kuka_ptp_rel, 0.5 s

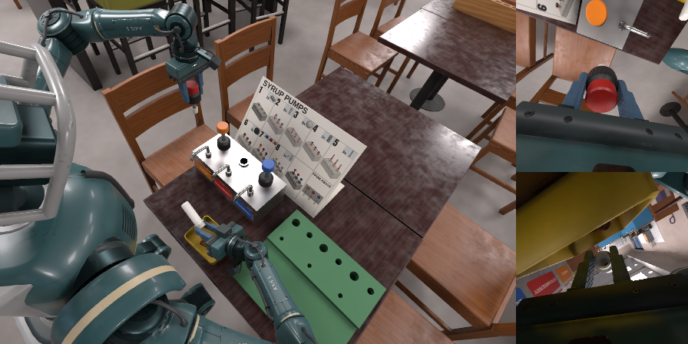R joints 58 60 -101 115 -35 32 -86, 285 -64 50, -17 91 -38, -96 -6 29, 24. L joints 111 39 -93 91 -73 100 148, 480 183 304, 0 0 -100, -100 -10 0, 44. Torso joints 340. Base. Camera 122 -376 850, 45 35 -82, 69 -72 7

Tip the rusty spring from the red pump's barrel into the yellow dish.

R: PTP_REL {A1 2.43, A2 -0.03, A3 -2.53, A4 0.67, A5 0.14, A6 -1.42, A7 -2.30}
R: GRIP(15.1)
L: GRIP(33.8)
